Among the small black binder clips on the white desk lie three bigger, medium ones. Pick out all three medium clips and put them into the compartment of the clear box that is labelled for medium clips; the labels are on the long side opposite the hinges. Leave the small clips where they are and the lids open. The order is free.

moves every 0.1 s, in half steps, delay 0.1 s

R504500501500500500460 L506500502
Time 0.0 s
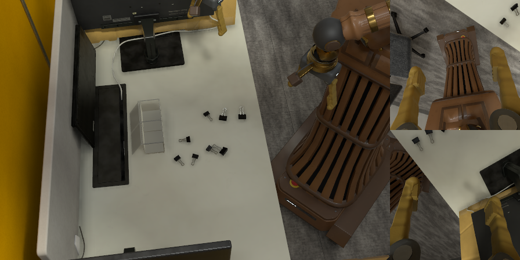C558 R503766510500600500423500564100e558664544 L569756436500600500423500564100e642673446

R503504497500496500460
R506514487500488500460 L503498503
R512534464500470500465
R518558439500452500500
R521580416499434502500 L501498503
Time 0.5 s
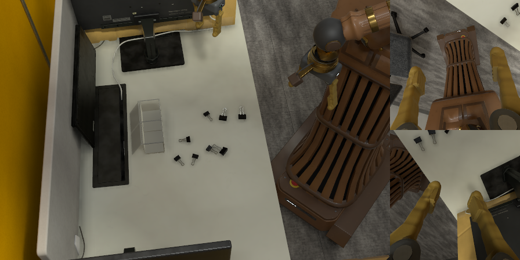C558 R504769506500600500417500556044e556664543 L569756436500600500423500564100e642673446

R526596401499424502500
R526606395497418501500
R529610392498418499500
R528612389498416499500
R527610387497416501500
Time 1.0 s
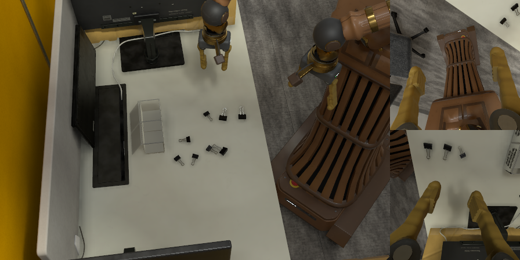C558 R509789486500600500400500507044e545675529 L569756436500600500423500564100e642673446

R527608387497416501500
R527606391497416501500
R529606394497416501500
R530606396497418501500
R527600404497424501500
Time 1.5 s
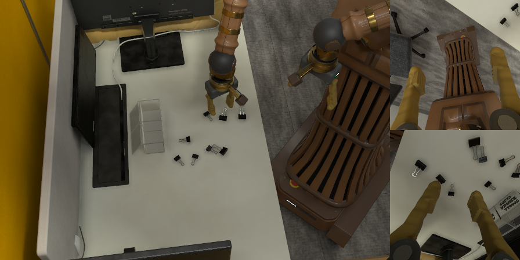C558 R513812463500600501413501450044e537693510 L569756436500600500423500564100e642673447

R524586415497434501500
R519566437497450501500
R514544456497464501500
R510526476497478501500
hold
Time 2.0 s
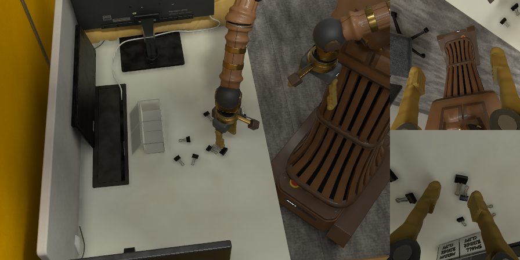C558 R517827448500600500439500421044e536712497 L569756436500600500423500564100e642673446

hold
hold
hold
hold
hold
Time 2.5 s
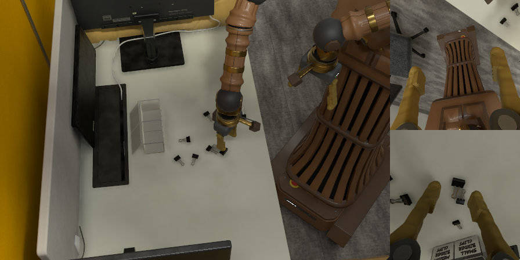C558 R517828447500600500442500419044e536714497 L569756436500600500423500564100e642673446

R503496505
hold
hold
R503496503
hold
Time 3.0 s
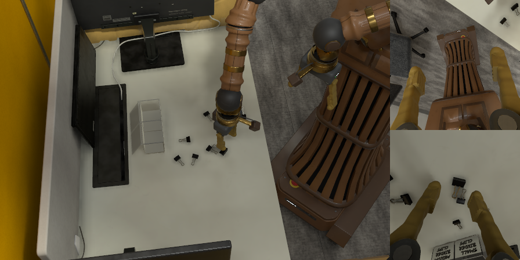C558 R517828447500600500442500419044e536714497 L569756436500600500423500564100e642673446

hold
hold
R502508501
R503522499
R501544496
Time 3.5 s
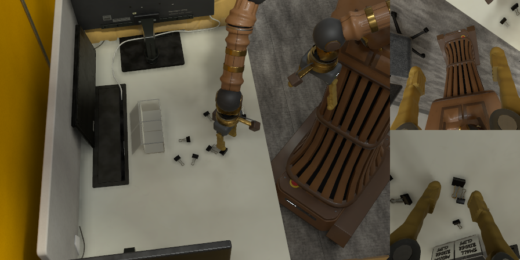C558 R517828447500600500442500419044e536714497 L569756436500600500423500564100e642673446

R500560494
R498560493
R499552496500498500500
R501538498
R503524499
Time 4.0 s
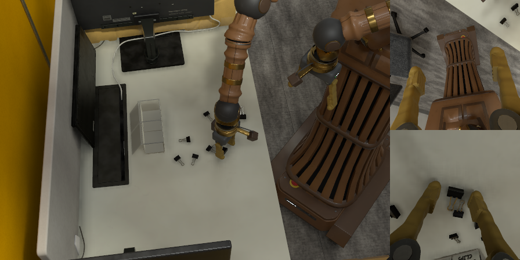C558 R516839445501600500442500418044e536724494 L569756436500600500423500564100e642673446

R502512501
R504504501499500502500
hold
hold
hold
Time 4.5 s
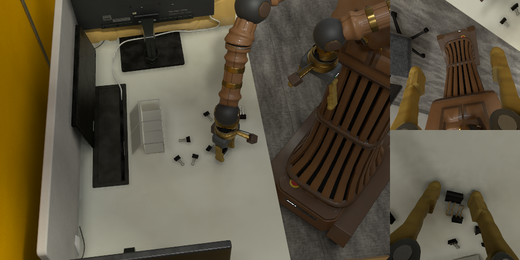C558 R516842445500600500442500418044e536727493 L569756436500600500423500564100e642673446

R503498503500500500460
R503498503500500500460
R503498503500500500460
R503498503500500500471
hold
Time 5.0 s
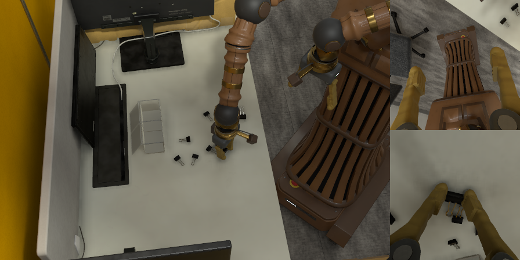C558 R516842445500600500442500419024e536727493 L569756436500600500423500564100e642673446

hold
hold
hold
R504486501
R503472503499500502500
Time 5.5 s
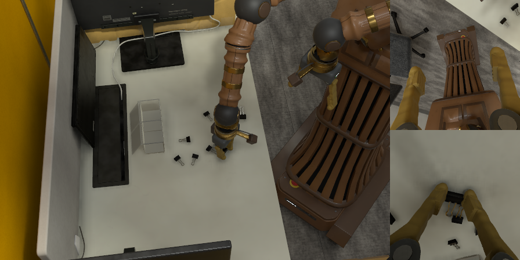C558 R516842445501600500442500419024e536727493 L569756436500600500423500564100e642673446

R496448507499506504500
R487430515499516508500
R472422522498528512500
R465426529498536514500
R468442527498534512500
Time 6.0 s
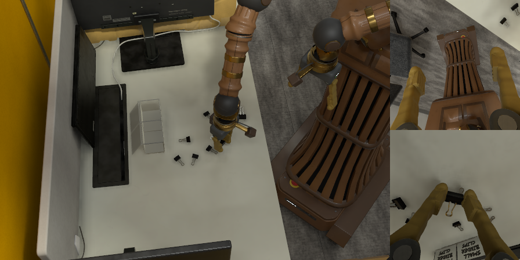C558 R513831447496600499434497425024e536718494 L569756436500600500423500564100e642673446

R476458522498526508500
R487476513
R494488506499506504500
hold
hold
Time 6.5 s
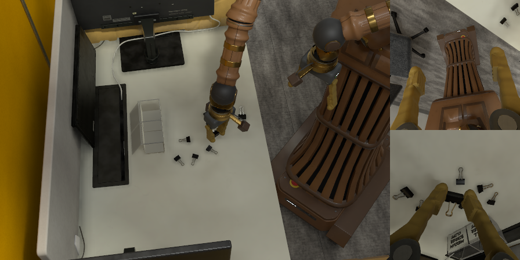C558 R509825450492600499424493435024e538710496 L569756436500600500423500564100e642673446

hold
hold
R498492508499510502500
R489488513497522503500
R474478523493546508500
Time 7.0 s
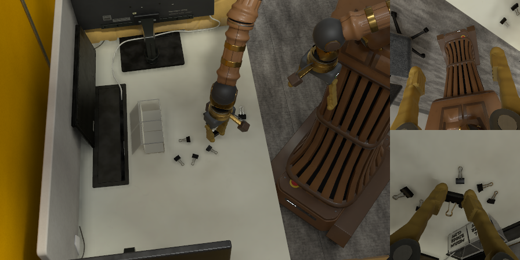C558 R508824450491600499423492437024e538709496 L569756436500600500423500564100e642673446

R460470531489566513500
R451464541486584518500
R447464546481594519500
R442468548477600520500
R438472547474600521500
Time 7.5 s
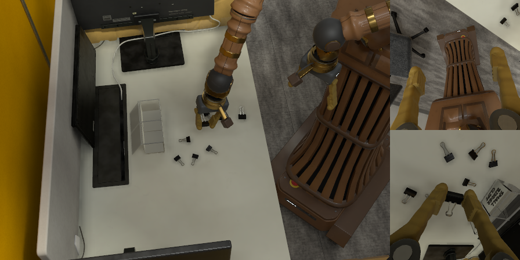C558 R499819457480598497404480483024e542703495 L569756436500600500423500564100e642673446

R438476547470600520500
R438478547468600519500
R438482549465598518500
R437486551460598519500
R438490549456596517500
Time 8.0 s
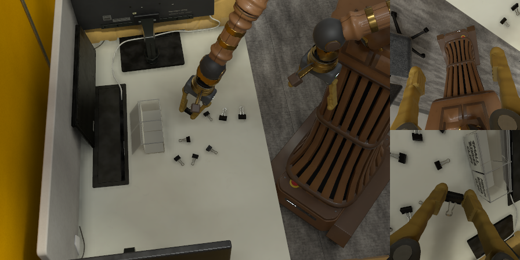C558 R486815466465593496421473554024e547700492 L569756436500600500423500564100e642673446

R438492547454594519500
R441492546455588517500
R443494545455582515500
R454496538464564513500
R468498527473546510500
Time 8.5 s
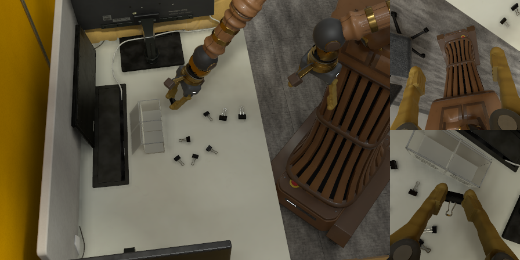C558 R474814475451587494473491596024e546702492 L569756436500600500423500564100e642673446

R484498518485526506500
hold
hold
R501498504
hold
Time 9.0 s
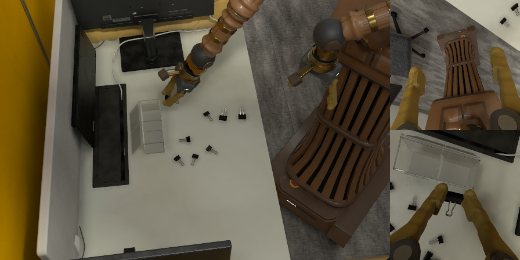C558 R471814477447585494489499599024e545703492 L569756436500600500423500564100e642673446

hold
R493494502499500504500
R482492503497500510500
R462488500496500518500
R446488499496500524500
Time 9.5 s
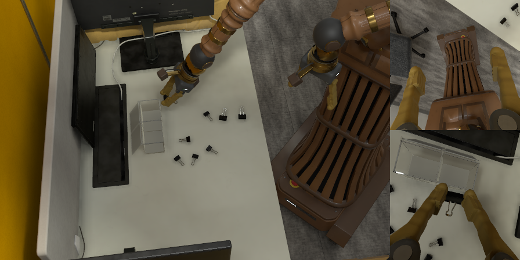C558 R469813477445583494488500599024e544704492 L569756436500600500423500564100e642673446

R430490500496500530500
R427496499495500534500
R439516501496500530500
R457538503496500524500
R478558503
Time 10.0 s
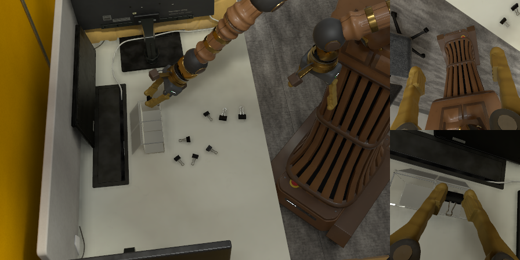C558 R456814476430571492488500599024e544712489 L569756436500600500423500564100e642673446

R492568504499500510500
R503566505
R506560506
R506544508
R506532508
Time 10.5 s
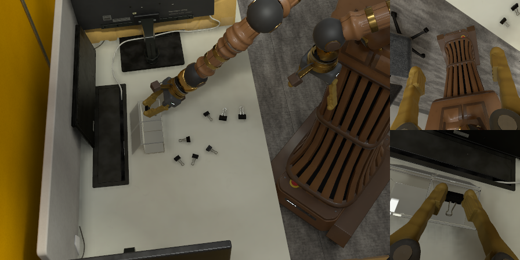C558 R454827476426567491488500599024e543727485 L569756436500600500423500564100e642673446

R504516508
R502506507500500500515
R502498507499500502508
R500496506
hold
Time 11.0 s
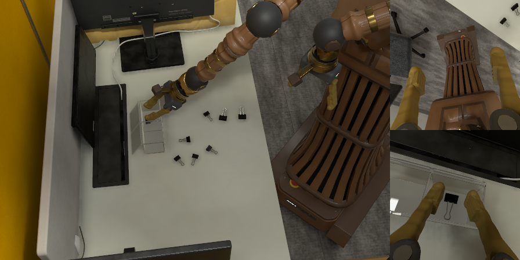C558 R455830476426567491488500599032e543732485 L569756436500600500423500564100e642673446

hold
hold
hold
hold
hold
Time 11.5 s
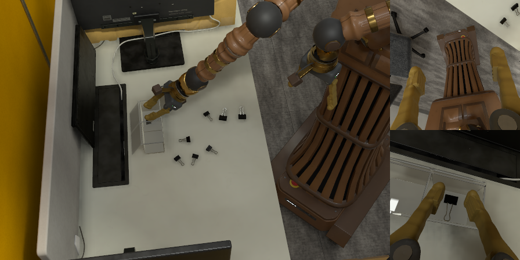C558 R455830476426567491488500599032e543732485 L569756436500600500423500564100e642673446

R501496509
hold
hold
R500496506
hold
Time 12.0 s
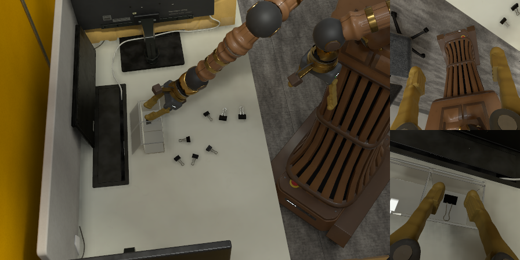C558 R455830477426567491488500599032e543732485 L569756436500600500423500564100e642673446

hold
R508480507
R521464507503500499500
R550440508511492493500
R584430508523480487514
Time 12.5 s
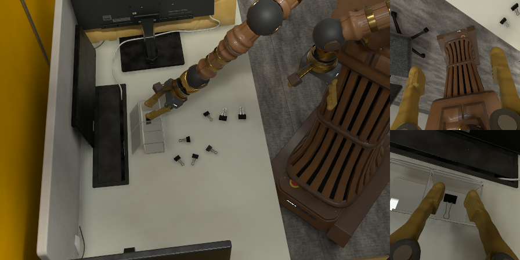C558 R456827477426567491488500599032e543729485 L568756436500600500423500564100e642673446

R618440507540460475500
R644462505554442463500
R661484504561428455500
R668496507560420452500
R670506507554414450500
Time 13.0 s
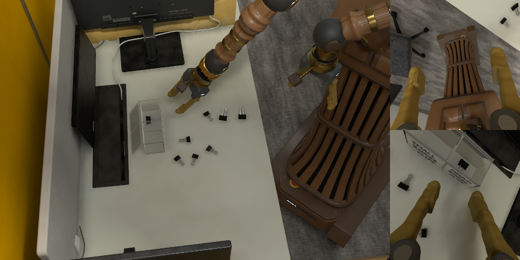C558 R481819477445583493454477586046e551708485 L569756436500600500423500564100e642673446

R670514507548410449500
R669524505540406448500
R665530504534406448500
R651534501524412451500
R632532501516424457500
